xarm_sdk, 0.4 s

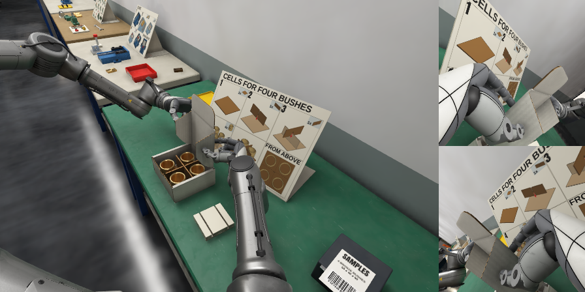R 631 -137 165, -6 98 -17, 100 6 0, 20, tips 14 24 134, 16 72 134, 7 47 79, -11 44 70. L 670 9 164, -53 -83 -17, -84 54 -1, 19, tips 14 -24 134, 16 -72 135, 7 -47 79, -11 -44 71. Base. Camera 225 -533 624, 58 52 -63, 67 -74 0
right.set_servo_cartesian([631.1, -137.5, 164.9, -179.9, -79.9, 93.4])
right.set_gripper_position(161)
right.move_thumb(14.2, 23.9, 133.6)
right.move_index(16.5, 72.4, 134.4)
right.move_middle(6.9, 47.0, 78.9)
right.move_ring(-10.7, 43.6, 70.1)
left.set_servo_cartesian([670.4, 8.7, 164.3, -177.7, -80.2, -124.7])
left.set_gripper_position(160)
left.move_thumb(14.2, -24.0, 133.9)
left.move_index(16.5, -72.2, 135.1)
left.move_middle(7.2, -47.1, 79.2)
left.move_ring(-10.6, -43.6, 70.5)
base.move(0.0, 0.0, 0.0)

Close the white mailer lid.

right.set_servo_cartesian([621.7, -131.8, 167.8, -205.2, -75.6, 127.9])
right.set_gripper_position(105)
right.move_thumb(13.8, 29.1, 133.1)
right.move_index(17.2, 69.1, 134.7)
right.move_middle(7.0, 47.0, 74.0)
right.move_ring(-10.6, 43.2, 65.8)
left.set_servo_cartesian([658.0, 4.2, 166.9, -154.7, -75.3, -157.7])
left.set_gripper_position(77)
left.move_thumb(14.9, -30.7, 132.5)
left.move_index(16.5, -64.8, 133.8)
left.move_middle(7.3, -47.1, 73.6)
left.move_ring(-10.6, -43.6, 66.2)
base.move(-0.1, -0.2, 0.0)
